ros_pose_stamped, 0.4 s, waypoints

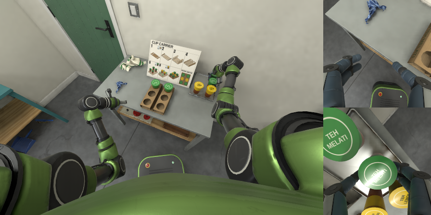R 691 -497 859, 0 0 -100, -92 -38 0, 58, tips 0 -37 145, 12 39 147, -12 37 146. L 527 251 900, 50 3 -87, 5 -100 0, 69, tips 0 44 144, 12 -43 145, -12 -42 145. Base. Head -6 60. Camera 101 -8 1536, 50 -5 -87, -10 -99 0
right_pose: {position: {x: 0.6906, y: -0.4975, z: 0.8588}, orientation: {x: -0.831, y: 0.556, z: 0.001, w: 0.001}}
right_gripper: {position: 0.0576}
right_thumb: {thumb_x: 0.0000, thumb_y: -0.0370, thumb_z: 0.1449}
right_index: {index_x: 0.0115, index_y: 0.0386, index_z: 0.1466}
right_middle: {middle_x: -0.0115, middle_y: 0.0369, middle_z: 0.1464}
left_pose: {position: {x: 0.5270, y: 0.2512, z: 0.9003}, orientation: {x: -0.966, y: -0.023, z: -0.259, w: 0.008}}
left_gripper: {position: 0.0691}
left_thumb: {thumb_x: 0.0000, thumb_y: 0.0437, thumb_z: 0.1442}
left_index: {index_x: 0.0115, index_y: -0.0425, index_z: 0.1453}
left_middle: {middle_x: -0.0115, middle_y: -0.0425, middle_z: 0.1453}
base: {forward: 0.0000, left: 0.0000, turn_left: 0.000}
head: {pan: -0.104, tilt: 1.046}

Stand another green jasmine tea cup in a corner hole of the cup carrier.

right_pose: {position: {x: 0.6907, y: -0.4982, z: 0.9012}, orientation: {x: -0.831, y: 0.556, z: 0.001, w: 0.001}}
right_gripper: {position: 0.0416}
right_thumb: {thumb_x: 0.0000, thumb_y: -0.0194, thumb_z: 0.1417}
right_index: {index_x: 0.0115, index_y: 0.0237, index_z: 0.1446}
right_middle: {middle_x: -0.0115, middle_y: 0.0238, middle_z: 0.1444}
left_pose: {position: {x: 0.5269, y: 0.2512, z: 0.9004}, orientation: {x: -0.966, y: -0.023, z: -0.258, w: 0.008}}
left_gripper: {position: 0.0696}
left_thumb: {thumb_x: 0.0000, thumb_y: 0.0438, thumb_z: 0.1441}
left_index: {index_x: 0.0115, index_y: -0.0423, index_z: 0.1453}
left_middle: {middle_x: -0.0115, middle_y: -0.0428, middle_z: 0.1453}
base: {forward: 0.0002, left: 0.0001, turn_left: 0.000}
head: {pan: -0.106, tilt: 1.044}
